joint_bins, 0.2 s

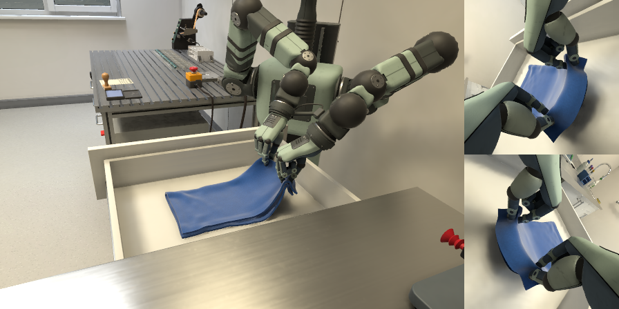R joints 147 -11 60 103 64 -18 35, 455 26 844, 0 0 -100, 94 -34 0, 0, tips 12 34 104, 13 49 105, 5 38 53, -8 36 47. L joints 136 29 42 95 19 -36 -74, 524 92 844, -1 -1 -100, -34 94 0, 0, tips 13 -34 103, 13 -48 105, 5 -38 53, -8 -36 47. Torso joints 508. Camera 1155 200 1221, -83 -32 -45, -38 92 4

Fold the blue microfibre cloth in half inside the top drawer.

141 127 134 118 134 110 119 0 128 128 128 128 128 128 128 128 128 128 128 128 142 131 128 126 133 113 131 0 128 128 128 128 128 128 128 128 128 128 128 128 128
